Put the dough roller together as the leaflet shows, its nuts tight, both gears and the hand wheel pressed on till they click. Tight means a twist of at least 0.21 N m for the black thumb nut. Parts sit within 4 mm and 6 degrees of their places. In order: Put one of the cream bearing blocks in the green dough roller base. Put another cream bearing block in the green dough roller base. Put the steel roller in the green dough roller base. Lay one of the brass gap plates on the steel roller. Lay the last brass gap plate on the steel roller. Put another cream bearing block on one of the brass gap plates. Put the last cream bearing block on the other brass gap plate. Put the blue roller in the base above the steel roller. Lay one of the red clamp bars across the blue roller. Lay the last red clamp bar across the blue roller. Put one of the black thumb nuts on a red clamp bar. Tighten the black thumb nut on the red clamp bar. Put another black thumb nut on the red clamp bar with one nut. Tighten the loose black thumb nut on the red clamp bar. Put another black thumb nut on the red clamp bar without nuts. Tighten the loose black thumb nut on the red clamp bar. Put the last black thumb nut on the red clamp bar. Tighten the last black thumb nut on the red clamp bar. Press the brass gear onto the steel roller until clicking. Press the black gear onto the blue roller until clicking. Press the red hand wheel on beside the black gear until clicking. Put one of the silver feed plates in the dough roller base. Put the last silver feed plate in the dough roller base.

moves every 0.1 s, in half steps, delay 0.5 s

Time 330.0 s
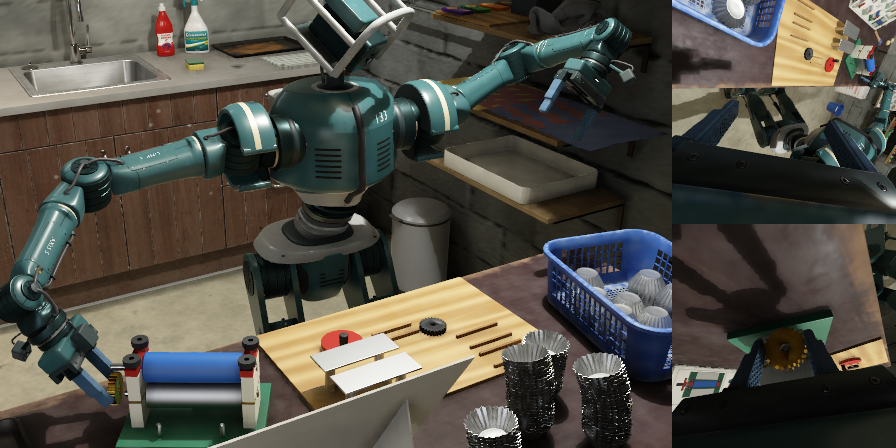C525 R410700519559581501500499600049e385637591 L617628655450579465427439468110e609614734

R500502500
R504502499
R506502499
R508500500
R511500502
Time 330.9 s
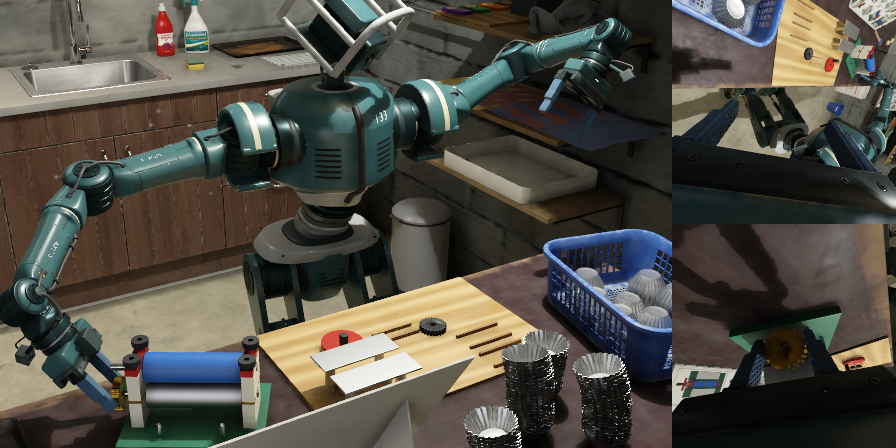C525 R411700518559581500500500600049e386637590 L617628655450579465427439468110e609614734

hold
hold
hold
hold
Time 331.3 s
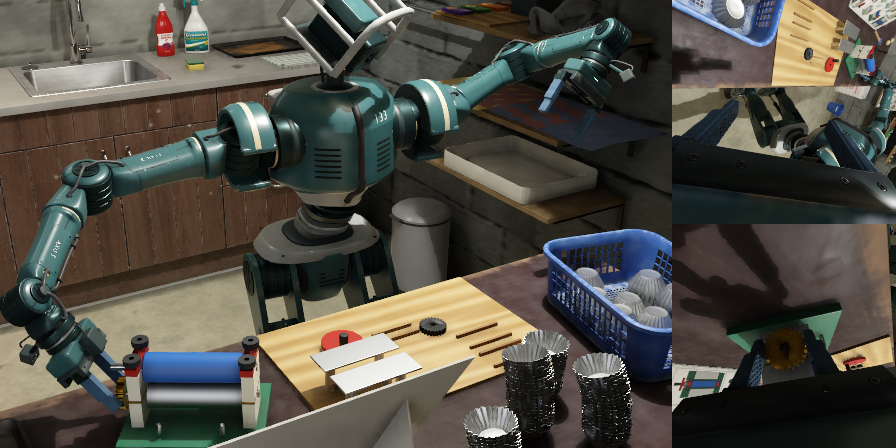C525 R413700518559581500500500600049e386637590 L617627655450579465427439468110e609614733

R498498500
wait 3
R506498501e497512505 Le505516495
R515498501
R516498501
R515498501
hold
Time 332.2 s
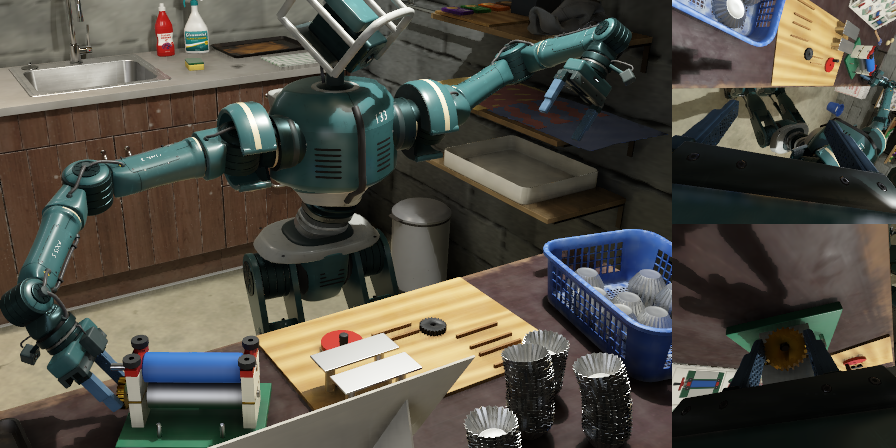C525 R413700518559581500500500600049e386637590 L617628655450579465427439468110e609614734

hold
hold
R500498502
R496498503
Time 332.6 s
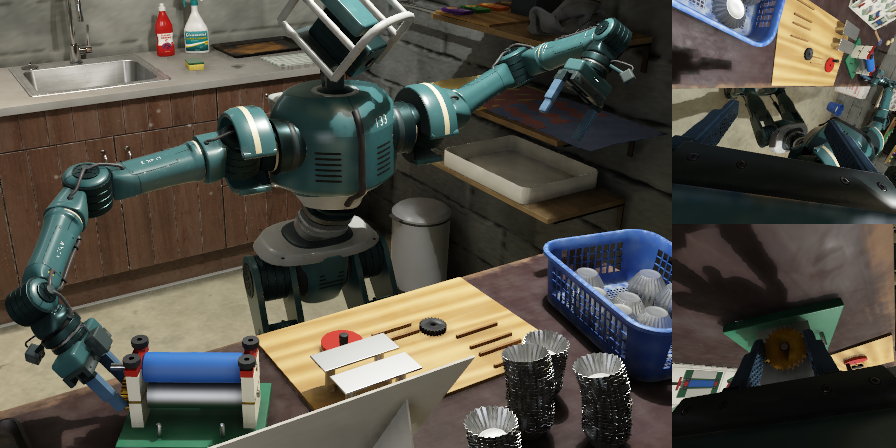C525 R415700518559581500500500600049e386639591 L617627655450579465427439467110e610616733

R494498501
R492498502
hold
R494498501
hold
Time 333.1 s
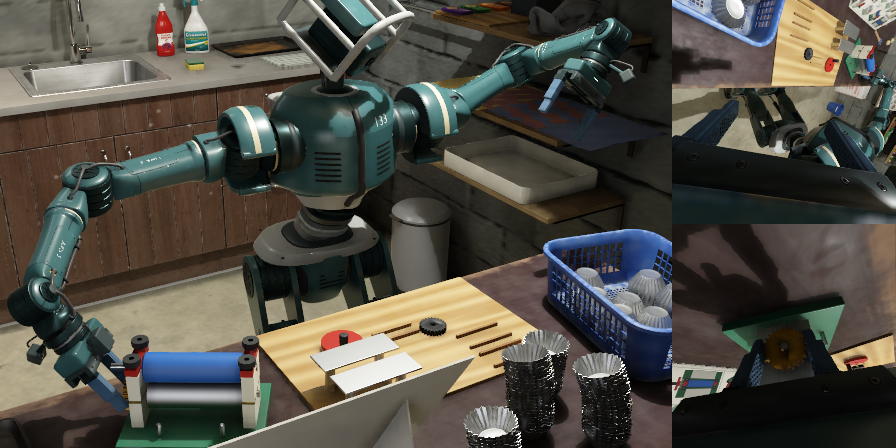C525 R416700518558581500500500600049e386639591 L617627655450579465427439467110e610616733

hold
hold
R496500501500500500519
hold
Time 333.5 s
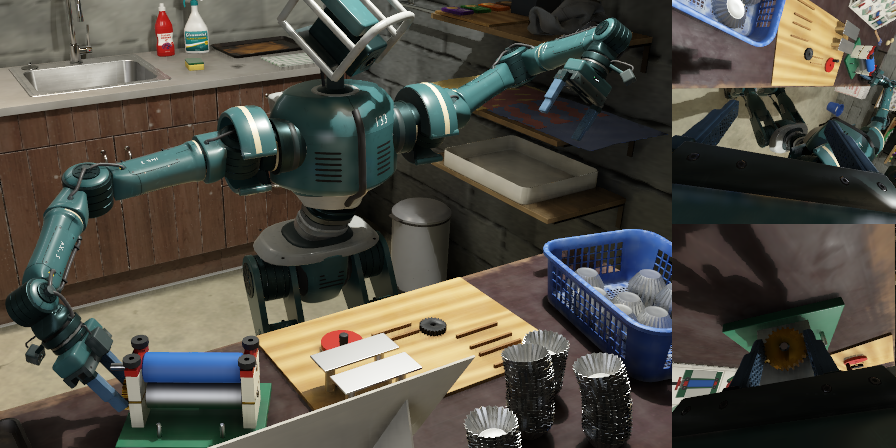C525 R415700518559581500500500600049e386639590 L617628655450579465428439467110e610616733

hold
hold
R494492501
R484472501
R474450501
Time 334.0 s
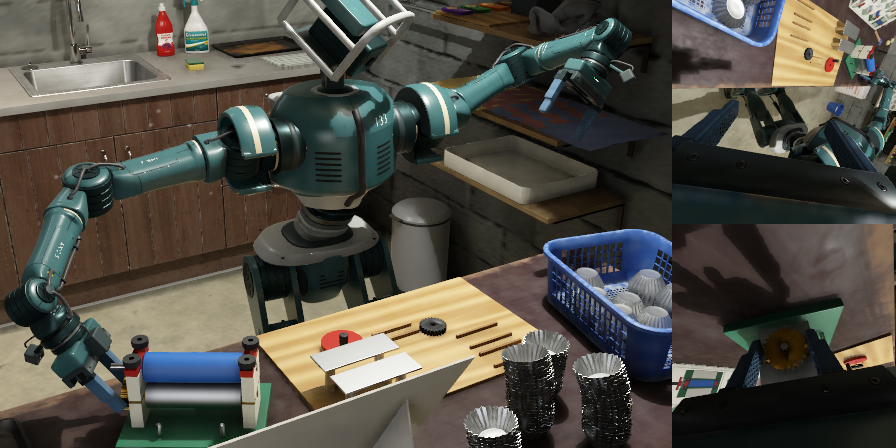C525 R415700518559581500500500600059e386639590 L617628655450579465427439468110e610616733

R476432501
R486416501498496500500
R503398505496490501500
R527394515490480500500
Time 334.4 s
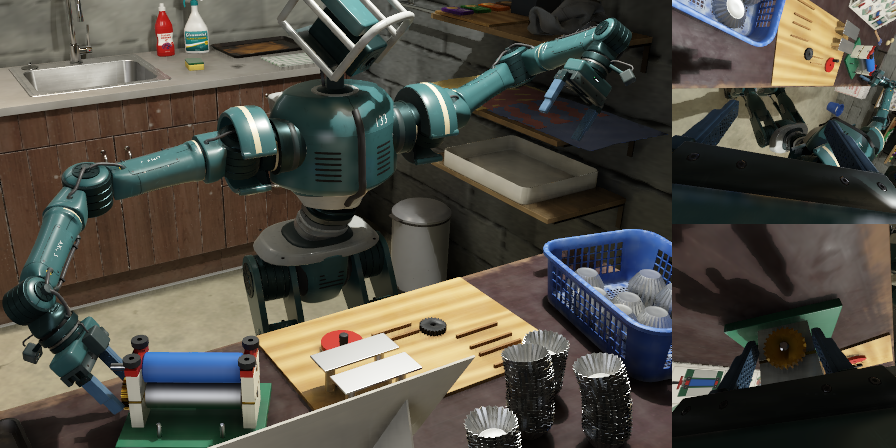C525 R414699518559581500500500600068e386639591 L617628655450579465427439468110e610616733

R559408529480462500500
R584430540471444500500
R602452549465432497500
R608472552462428495500
